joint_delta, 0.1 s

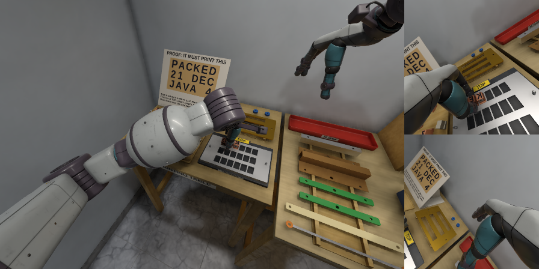R joints 88 65 -28 119 -115 95 -142, 684 -369 258, 0 0 -100, 100 0 0, 119, tips 21 -14 152, 30 130 154, 6 130 155. L joints 88 18 -63 118 31 -97 55, 639 -132 43, 0 0 -100, -93 36 0, 5, tips 21 -40 153, 24 -75 154, 9 -56 79. Torso joints 339. Base. Head -3 46. Camera 243 -4 490, 70 -3 -72, -5 -100 0

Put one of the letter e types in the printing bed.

R500500500499500500499500t500500500 L500498499497499501499495t502487496i502511497m500500500 B500500500
